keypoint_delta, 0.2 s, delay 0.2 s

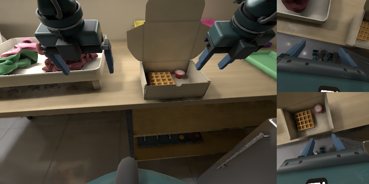R 209 176 313, -2 91 40, 100 0 7, 58. L -135 176 290, -2 95 30, 100 0 7, 110. Base. Head -4 42. Camera 340, 0 67 74, 100 0 0

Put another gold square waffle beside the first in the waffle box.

R500500500 L500500500 B500540499
